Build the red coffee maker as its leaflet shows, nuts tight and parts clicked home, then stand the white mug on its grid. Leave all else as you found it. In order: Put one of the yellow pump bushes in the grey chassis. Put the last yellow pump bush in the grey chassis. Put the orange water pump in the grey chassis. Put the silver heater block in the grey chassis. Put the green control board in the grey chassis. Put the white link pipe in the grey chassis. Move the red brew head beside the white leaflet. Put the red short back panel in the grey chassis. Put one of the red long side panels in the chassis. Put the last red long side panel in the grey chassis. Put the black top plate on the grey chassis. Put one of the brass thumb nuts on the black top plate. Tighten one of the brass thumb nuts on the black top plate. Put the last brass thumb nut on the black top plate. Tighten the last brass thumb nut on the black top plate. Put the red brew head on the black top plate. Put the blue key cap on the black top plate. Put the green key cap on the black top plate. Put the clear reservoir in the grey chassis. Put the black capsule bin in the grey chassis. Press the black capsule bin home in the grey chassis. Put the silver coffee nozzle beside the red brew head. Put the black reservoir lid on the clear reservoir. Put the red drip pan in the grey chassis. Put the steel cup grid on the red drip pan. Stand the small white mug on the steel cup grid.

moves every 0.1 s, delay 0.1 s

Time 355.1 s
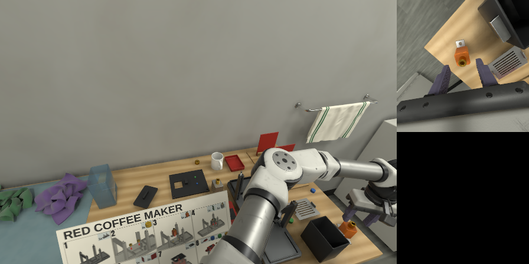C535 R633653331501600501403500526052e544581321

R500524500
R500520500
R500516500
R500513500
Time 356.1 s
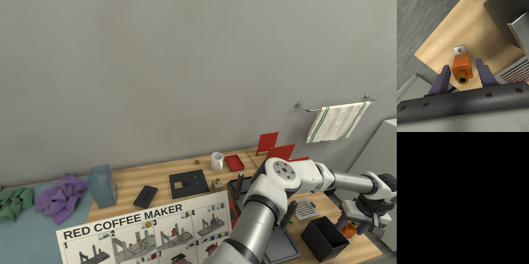C535 R633664331501600501403500526052e545586320

R500500500
R500500500500500500460
R500500500500500500490
R500499500500500500490
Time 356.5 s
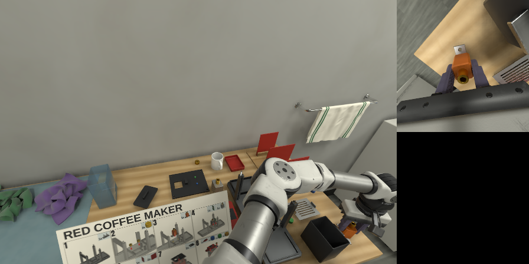C535 R633664331501600501403500526034e545586320

R500492500500500500490
R500484500
R500476500
R500473500
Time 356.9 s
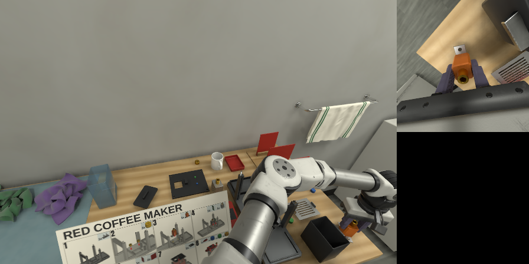C535 R633659331501600501403500526034e545585321

R500482499
hold
hold
hold
R495487509500498500500
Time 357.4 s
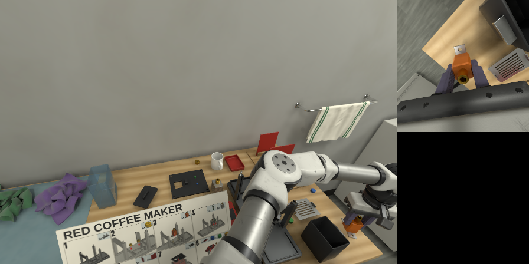C535 R633654331501600501403500526034e544581321

R488477520500496500500
R476480531500493500500
R465490536500491500500
R453495531500491500500
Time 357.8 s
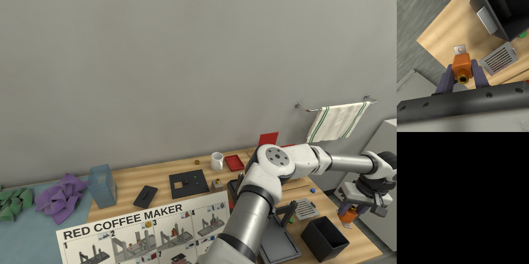C535 R628647339501600501402500520034e539578324

R445496521500491500500
R441496514501490500500e443493518
R440496510500490500500e440492513
R440496508500491500500
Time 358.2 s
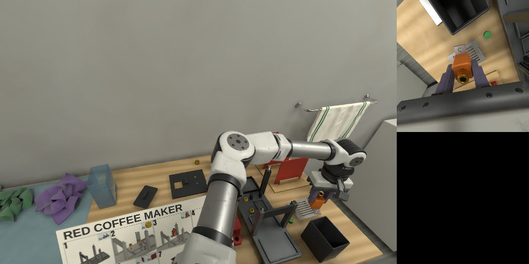C535 R605646349501600502400501506034e517574332

R440497507500491501500
R440497507499491501500
R440497507499490501500
R444498507500491500500
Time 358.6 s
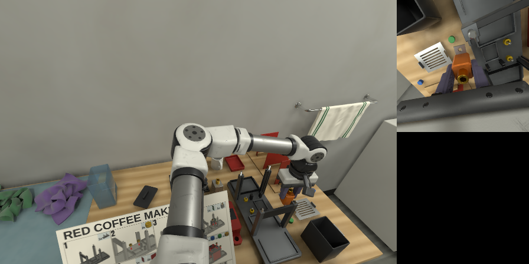C535 R576645353500600502400501490034e486569333

R449500506500492500500
R457503505500493501500
R467506504500495501500
R479510503500497500500
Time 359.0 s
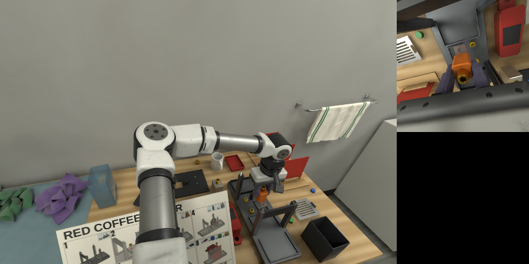C535 R557645355500600502402501479034e472567330

R488512502500498500500
R494508501
R498502500
hold
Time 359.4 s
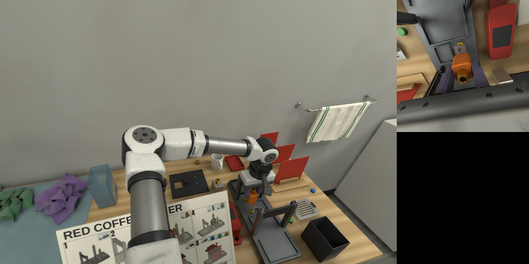C535 R551650356500600502403500476034e467569329

hold
R501500500
R501502499
R501505499
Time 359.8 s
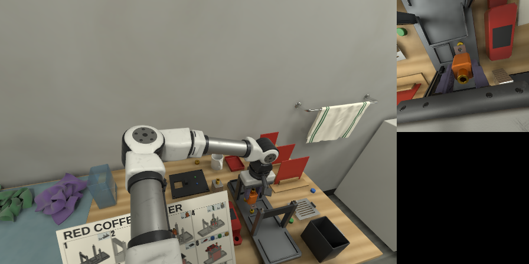C535 R551650356500600502403500476034e467569329

R500508499
R500510500
R500511500
R500509500
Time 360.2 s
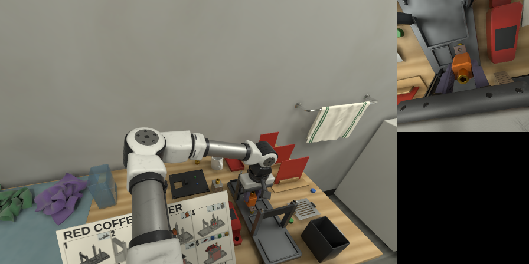C535 R551655356500600502403500476034e468571330

R500505500
hold
hold
R500502500500500500529
hold
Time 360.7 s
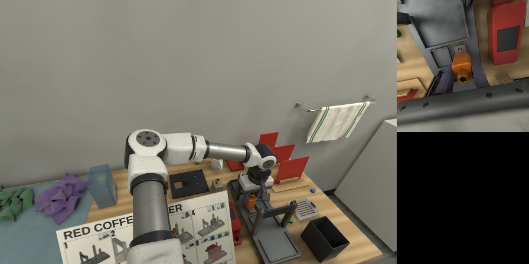C535 R551656356500600502403500476034e468572330

hold
hold
hold
hold
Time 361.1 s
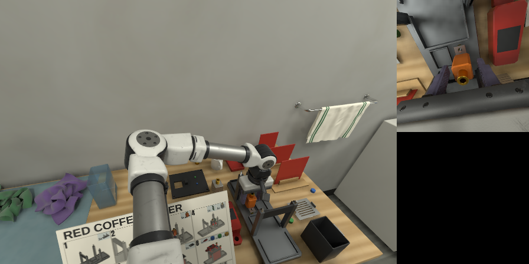C535 R551656356500600502403500476062e468572330

hold
hold
R500492500
R500476500
R497464500500504500500
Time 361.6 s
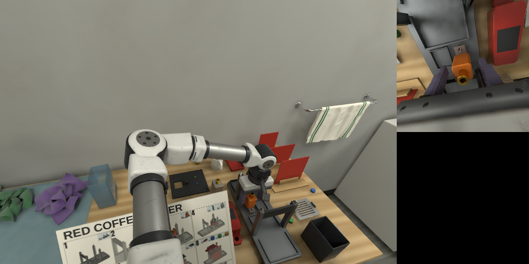C535 R551654356500600502403500476063e467570329

R492460500500512500500
R482467500500523500500
R470482500499533500500
R461493503499538500500
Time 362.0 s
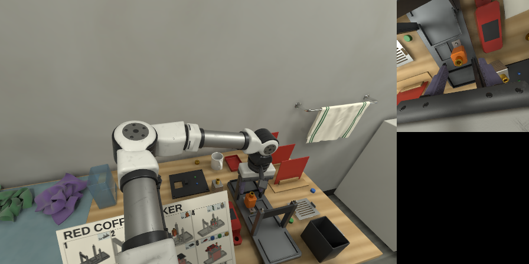C535 R545639356500600503400500501063e459564325

R459498507499540500500
R463498515500540501500
R469498524500540501500
R475500532500540500500
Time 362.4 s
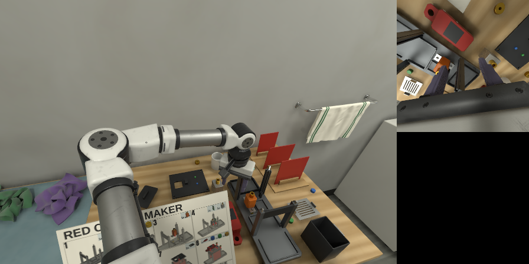C535 R530638359500600502414500551063e449565320

R480502536500540500500
R485507532500535501500
R491514523500528501500
R495515513500518501500
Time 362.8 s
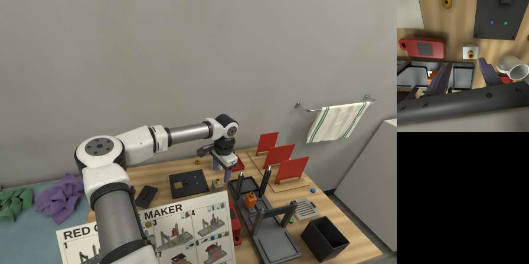C535 R521639374500600501459499591063e448572321

R498508505
hold
R500499500501500500500
R500500500
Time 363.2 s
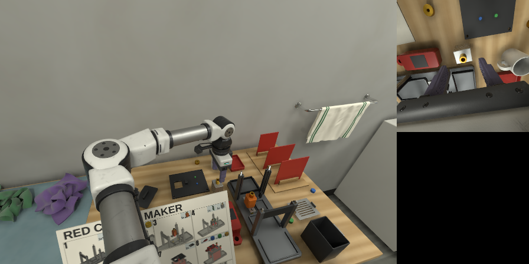C535 R520642376500600500469499595063e449573321

hold
R500508500
R500523500
R500532500
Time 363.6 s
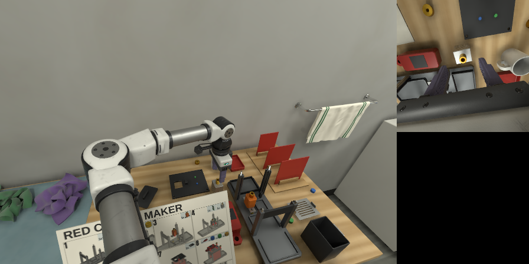C535 R520644376500600501470499595063e449573321

R501533500
R501528500
R500522500500501499500
R500514500
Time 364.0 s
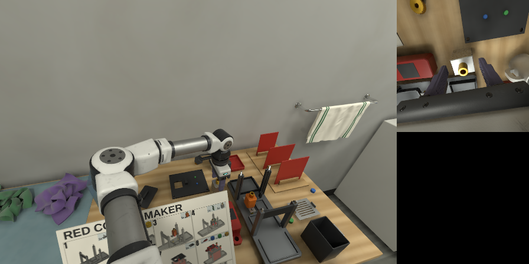C535 R520657377499600501470499595063e450580322

R500506500500500500500
hold
hold
hold
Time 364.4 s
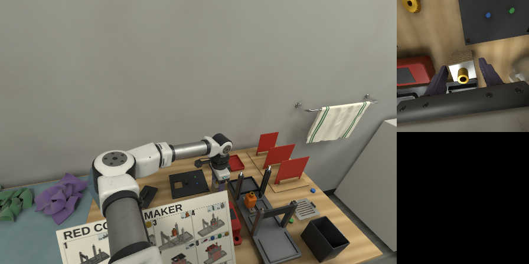C535 R520661377500600501470499595063e450582323

R500500500500500500460
R500500500500500500460
R500500500500500500460
hold
R500500500500500500460
R500500500500500500490
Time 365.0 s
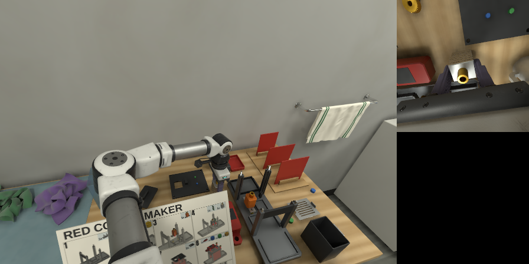C535 R520661377500600501470499595044e450582323

R500496500500500500490
R500488500500500500490
R500480500
R500474500
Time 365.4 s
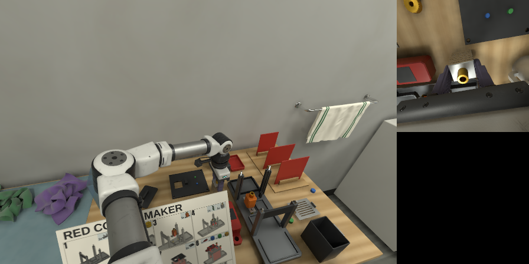C535 R520659376500600501470499595044e450581322

R500478500
R500488500
hold
hold
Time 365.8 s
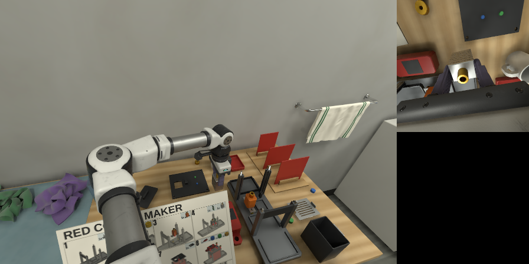C535 R520651377500600501470499595043e449577322

R500482500
R501464502
R508455511
R519458520
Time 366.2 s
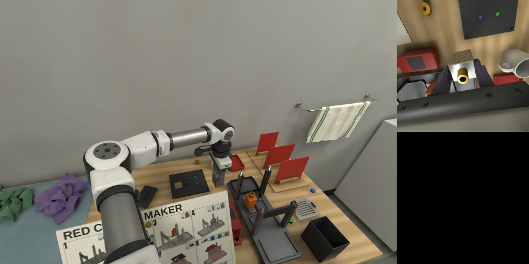C535 R520641377500600501470499595043e451571322

R532473531500501500500
R541490533501502500500
R545499510501502500500
R545499482501502500500
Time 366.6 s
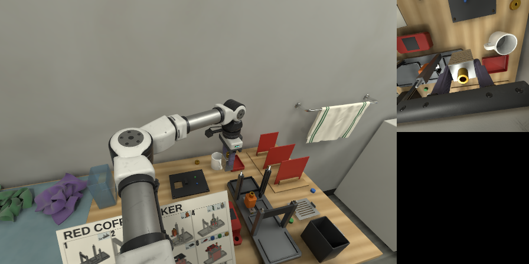C535 R532632388500600500471500596043e464570328

R541498461501502499500
R537499452500502499500e504499501
R534501449
R533504450500502500500
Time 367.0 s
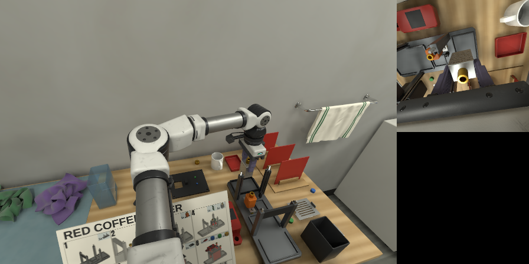C535 R550631375501600502474499597043e471569330

R528515459
R520528470
R510535484
R503532494
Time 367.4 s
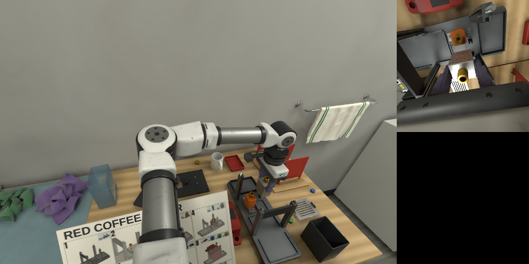C535 R562638358501600502476498597043e475571332

R500526499
R500520500
R500511500
hold
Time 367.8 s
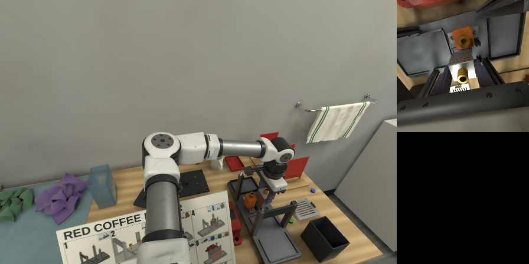C535 R563651356501600502476499597043e476577333

hold
hold
R499500500
R499501500
R499503500
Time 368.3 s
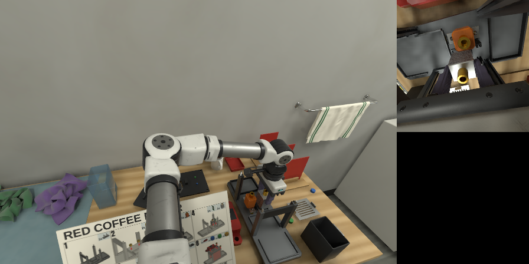C535 R563652356501600502476499597043e476577333

R500505500
R500507500
R500507500
R500505500
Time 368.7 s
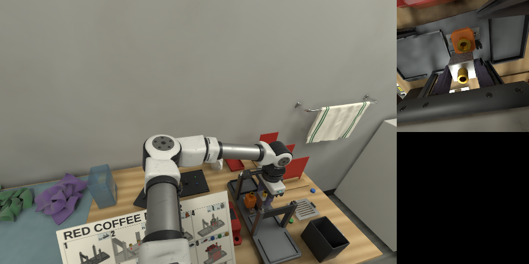C535 R563654356501600502476499597043e476578333

R500504500
hold
hold
R500501500500500500510
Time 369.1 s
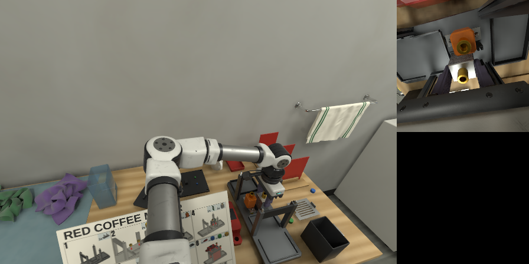C535 R563656356501600502476499597043e477579333

R500501500500500500508
hold
hold
R500491500
R500475500
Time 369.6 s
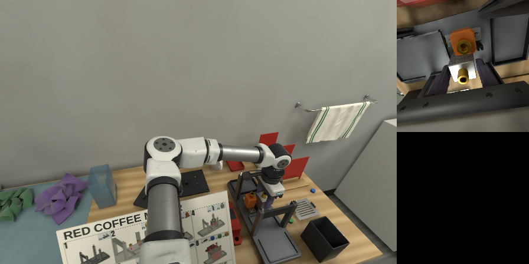C535 R563656356501600501476499597051e477579333

R500459500
R500448500
R497444500
R492443499
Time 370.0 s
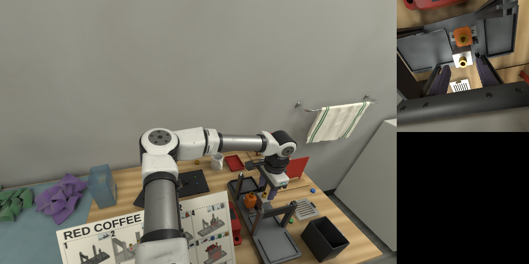C535 R563637356501600502476499597051e475568331

R478453496
R460471492
R447489490499500500500
R443501489
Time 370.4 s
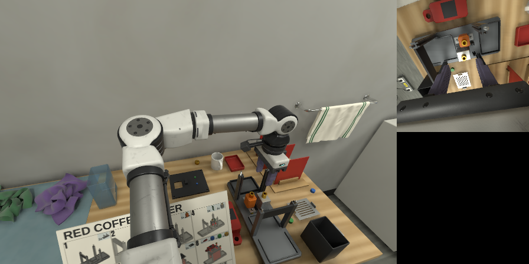C535 R553621354501600502476498597051e466561327

R443507489
R442510489e451509471
R442511489
R442511488
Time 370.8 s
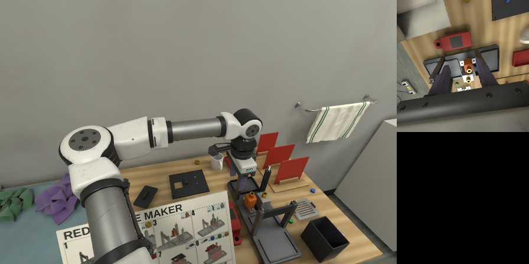C535 R528622349501600502476499597051e443562315

R443510488
R443510488499500501500
R443511489
R443511489
